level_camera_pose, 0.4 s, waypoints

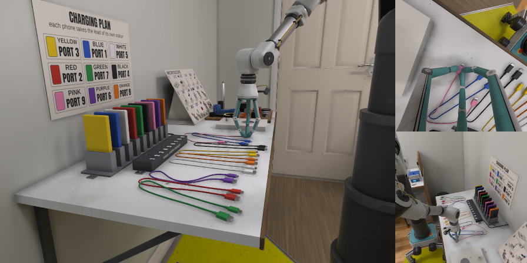R 190 272 994, 0 100 0, -29 0 -96, 6, tips 0 -12 200, 5 6 199, -4 7 200. Base. Camera 286, 0 25 97, 100 2 0
R548568499500600500471500404006t500500500i500500500m500500500 B500500500

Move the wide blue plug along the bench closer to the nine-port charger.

R547564496500600500468500405000t500501499i496490497m507491497
